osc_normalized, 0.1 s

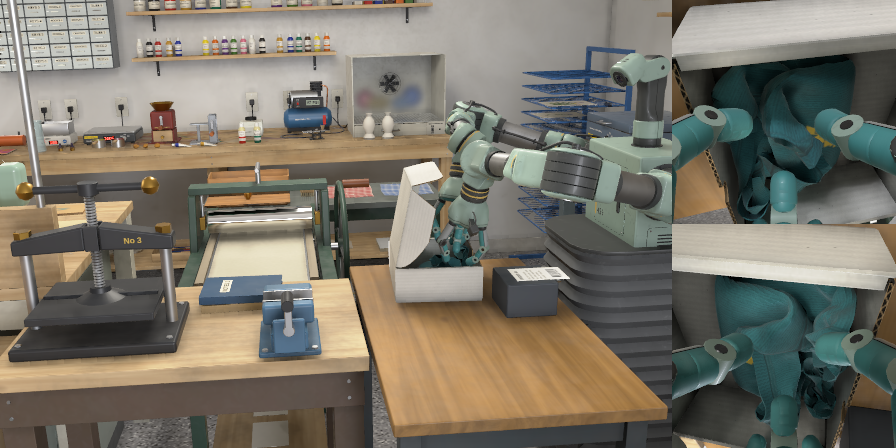R 472 -60 97, 21 22 -95, -83 55 -5, 44, tips 0 -30 147, 26 15 147, -26 15 146. L 482 52 92, 16 -25 -96, 92 39 5, 44, tips 0 30 147, 26 -15 147, -26 -15 146. Base. Camera 870 1631 622, -7 -96 -27, -100 8 -3

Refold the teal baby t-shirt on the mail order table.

[-0.002, -0.006, 0.003, 0.000, 0.000, 0.000, 0.40, 0.000, 0.000, 0.000, 0.000, 0.000, 0.000, 0.000, 0.000, 0.000, 0.001, 0.006, 0.002, 0.000, 0.000, 0.000, 0.40, 0.000, 0.000, 0.000, 0.000, 0.000, 0.000, 0.000, 0.000, 0.000, 0.000, 0.000, 0.000]
